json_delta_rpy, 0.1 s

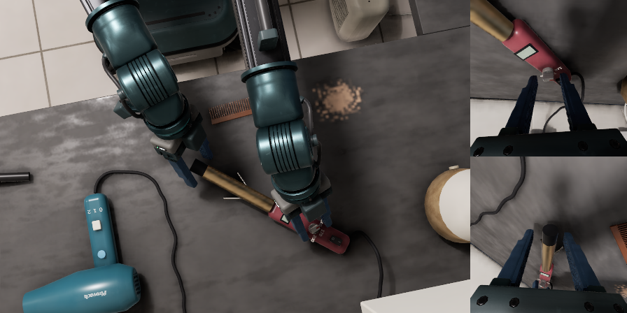R 726 45 45, 45 14 -88, -75 60 -28, 47. L 864 217 56, 51 20 -84, -35 94 0, 34. Camera 808 87 914, -10 3 -99, 20 98 1

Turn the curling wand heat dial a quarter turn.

{"right": {"position": {"x": 0.1, "y": 0.4, "z": -2.2}, "rotation": {"roll": -0.6, "pitch": 1.7, "yaw": 0.0}}, "left": {"position": {"x": -0.4, "y": -0.1, "z": -2.3}, "rotation": {"roll": 0.1, "pitch": 0.4, "yaw": 0.0}}}
